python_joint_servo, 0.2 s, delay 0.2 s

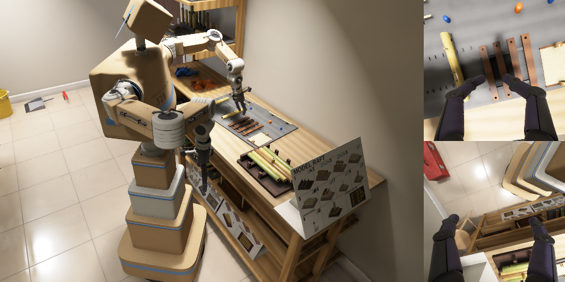R joints 101 41 -103 123 -84 6 60, 316 -276 203, -4 -4 -100, -35 94 -3, 126, tips 0 -74 146, 0 74 147. L joints 93 51 -119 96 -59 -17 -100, 423 418 103, 21 15 -96, 58 -81 0, 31, tips 0 24 146, 0 -24 146. Torso joints 587. Base. Camera 493 -1098 1010, -13 79 -60, 99 17 1
right.servo_j([1.767, 0.716, -1.794, 2.141, -1.460, 0.096, 1.051])
right.gripper.move(0.126)
right.move_thumb(0.000, -0.074, 0.146)
right.move_index(0.000, 0.074, 0.147)
left.servo_j([1.616, 0.888, -2.084, 1.681, -1.038, -0.292, -1.745])
left.gripper.move(0.031)
left.move_thumb(0.000, 0.024, 0.146)
left.move_index(0.000, -0.024, 0.146)
torso.move(0.587)
base.move(0.000, 0.000, 0.000)

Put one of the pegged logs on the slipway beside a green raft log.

right.servo_j([1.767, 0.716, -1.794, 2.142, -1.460, 0.095, 1.052])
left.servo_j([1.615, 0.887, -2.084, 1.679, -1.038, -0.291, -1.745])
base.move(0.007, -0.013, 0.164)
